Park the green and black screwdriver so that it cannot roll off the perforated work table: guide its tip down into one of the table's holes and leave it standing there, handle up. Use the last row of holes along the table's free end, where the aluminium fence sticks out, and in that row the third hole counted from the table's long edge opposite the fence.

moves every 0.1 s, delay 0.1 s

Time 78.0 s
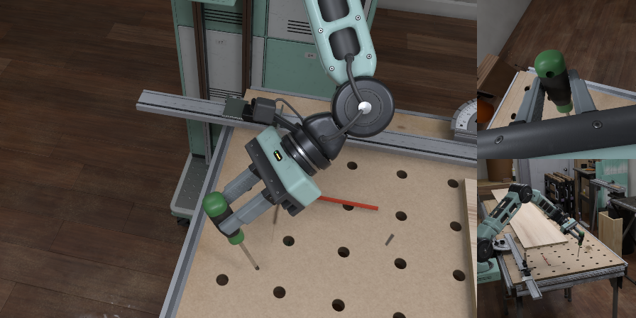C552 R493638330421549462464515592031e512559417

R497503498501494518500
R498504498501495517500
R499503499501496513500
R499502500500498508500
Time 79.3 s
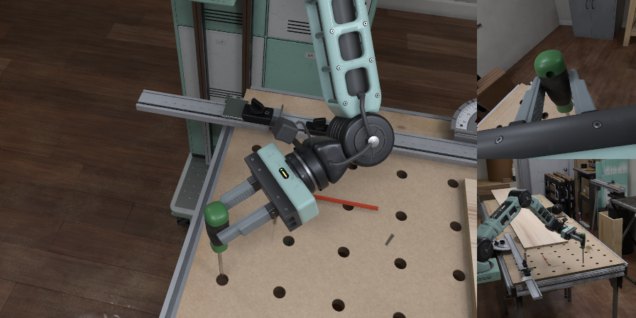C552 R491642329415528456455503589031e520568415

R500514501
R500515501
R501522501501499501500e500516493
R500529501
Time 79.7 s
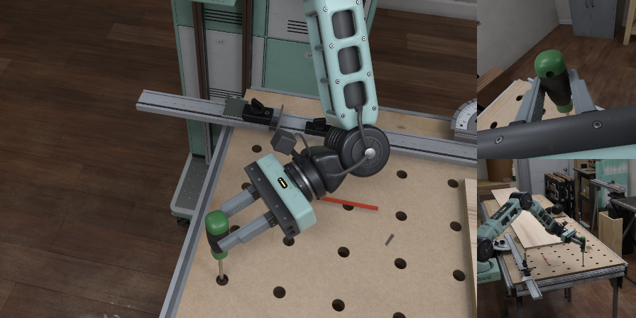C552 R491648329415528456455503589031e520573413

R500534500500500500500
R500534500
R501532501
R501527502
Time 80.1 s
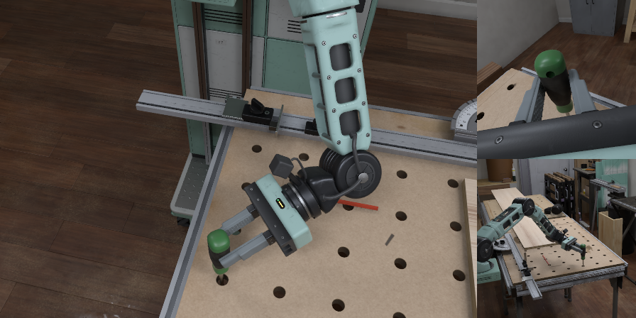C552 R491662329415528456455502589031e522584410

R501519501
R500513501
R500507501
R500504501
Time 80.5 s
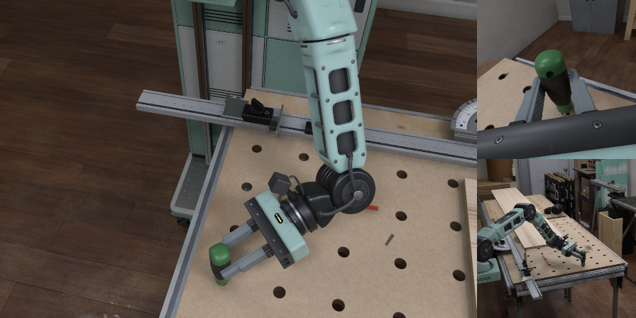C552 R492670329415528456455502589031e522589409

hold
hold
R500499501
hold
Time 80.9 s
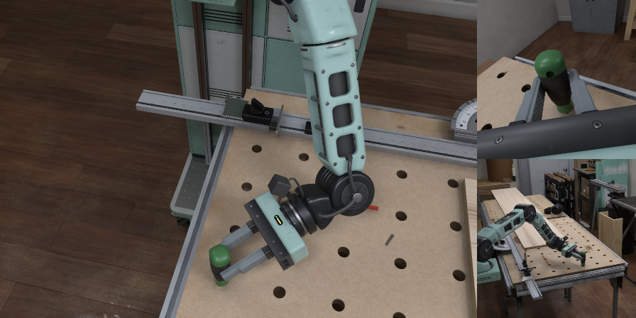C552 R491671329415528456455502589031e523590409

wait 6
R500499501500500500540
R500499501500500500540
R500499501500500500540
R500499501500500500540
R500499501500500500540
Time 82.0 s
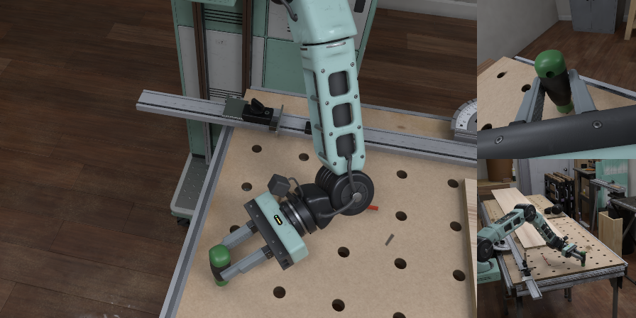C552 R491671329415528456455502589036e523589409

R500499501500500500525
hold
hold
hold
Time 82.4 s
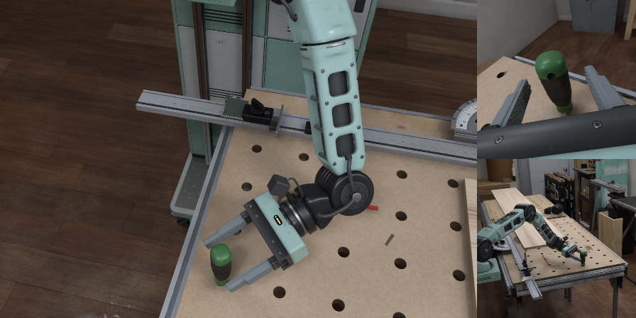C552 R491671329415528456455502589071e523589409

hold
hold
hold
R502498502
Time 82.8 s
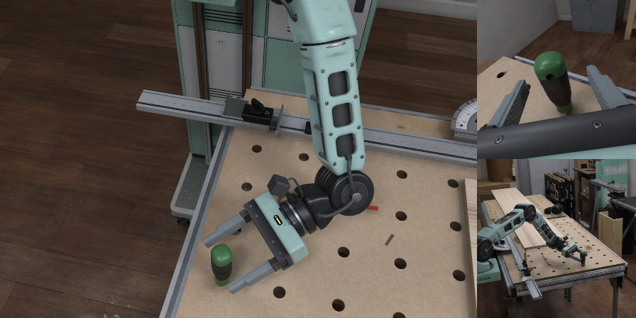C552 R491671329415528456455502589077e523589409

R506498504
R511496507
R520490512
R527482516
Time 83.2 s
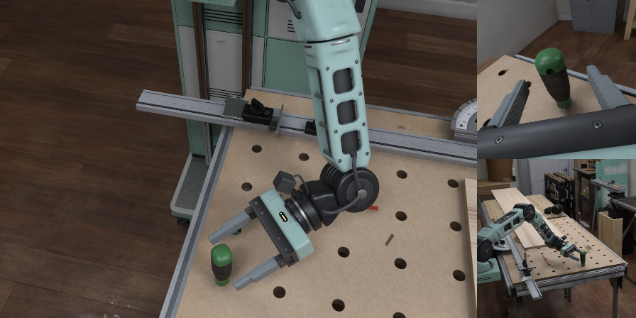C552 R494670331415528456454502589077e524589409

R530476517
R528472515
R524472513
R519475510
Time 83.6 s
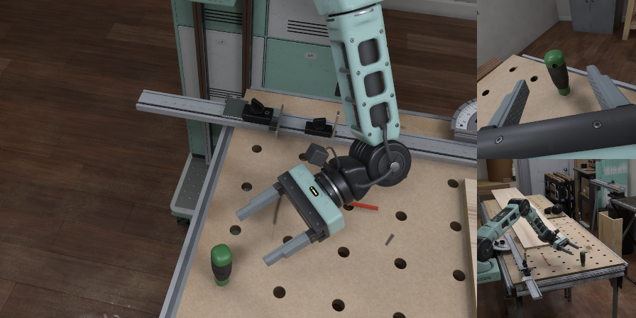C552 R506660337415528456454502589077e529581414

R513481507
R507488504
R503493502
hold
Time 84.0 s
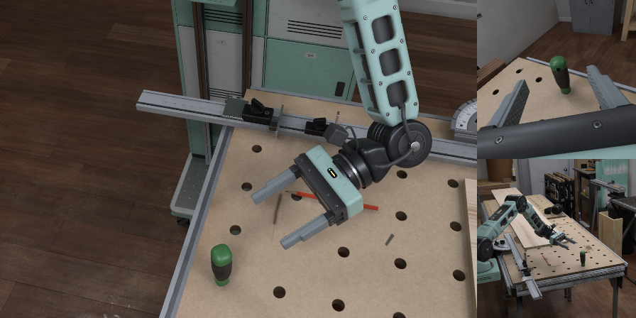C552 R511654339415528456454502589077e531576418

hold
hold
hold
hold
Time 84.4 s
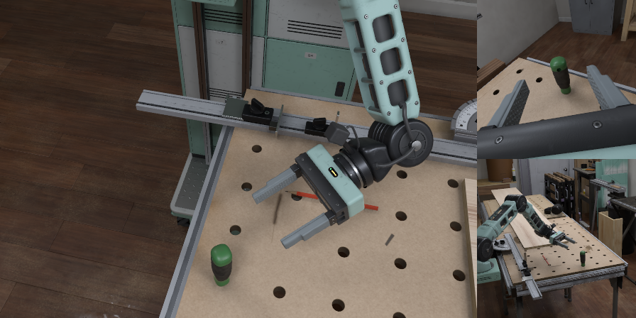C552 R511653339415528456455502589077e531576418

hold
hold
hold
hold
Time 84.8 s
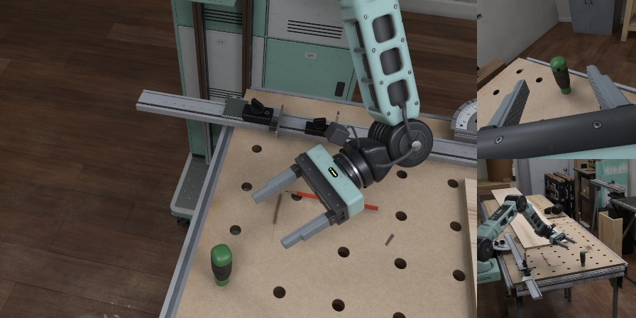C552 R511653339415528456455502589077e531576418

done
